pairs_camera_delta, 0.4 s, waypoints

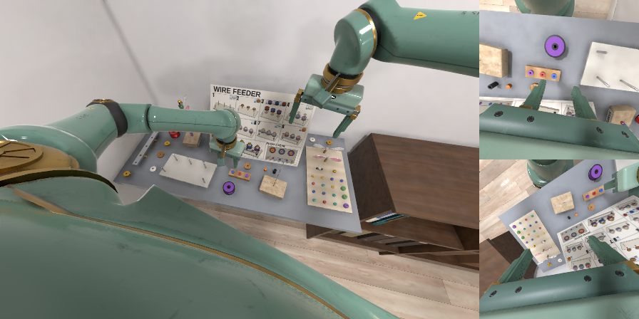R 202 -93 436, 0 54 84, -89 -38 24, 110. L -44 10 629, -1 54 84, -93 -31 19, 50. Base. Head 27 57. Camera 641, 0 -54 -84

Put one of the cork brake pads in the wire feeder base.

R: position x=+0 y=+0 z=+0 | L: position x=+74 y=-2 z=+69 rotation rx=+0.3 ry=+0.2 rz=-0.1 | base forward=+0 left=+0 turn_left=+0.0
